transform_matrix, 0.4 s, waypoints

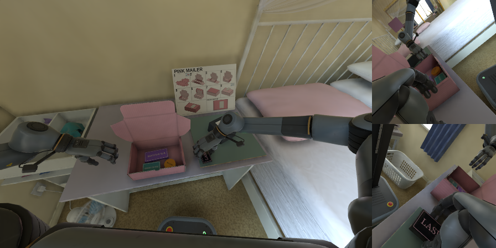R 439 -78 792, 1 0 -100, -37 93 0, 43, tips 17 18 124, 26 78 125, 6 77 125, -15 76 121. L 339 351 879, 2 -10 -99, -21 97 -10, 57, tips 17 -10 124, 27 -83 125, 6 -84 125, -16 -83 121. Base. Head 3 48. Camera 129 4 1362, 67 4 -74, 5 -100 0
right matrix: -0.928 -0.373 0.008 0.439 -0.373 0.928 0.004 -0.078 -0.009 0.000 -1.000 0.792; gripper: 0.043; thumb: 0.017 0.018 0.124; index: 0.026 0.078 0.125; middle: 0.006 0.077 0.125; ring: -0.015 0.076 0.121
left matrix: -0.977 -0.214 0.021 0.339 -0.215 0.971 -0.103 0.351 0.002 -0.105 -0.995 0.879; gripper: 0.057; thumb: 0.017 -0.010 0.124; index: 0.027 -0.083 0.125; middle: 0.006 -0.084 0.125; ring: -0.016 -0.083 0.121
base: 0.000 0.000 0.000
head: 0.052 0.839

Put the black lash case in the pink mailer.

right matrix: -0.928 -0.374 0.009 0.437 -0.374 0.928 0.003 -0.078 -0.009 -0.001 -1.000 0.822; gripper: 0.028; thumb: 0.018 0.031 0.121; index: 0.025 0.071 0.123; middle: 0.006 0.073 0.124; ring: -0.015 0.074 0.121
left matrix: -0.977 -0.214 0.021 0.338 -0.215 0.971 -0.103 0.352 0.002 -0.105 -0.994 0.879; gripper: 0.058; ring: -0.016 -0.084 0.121
head: 0.055 0.838
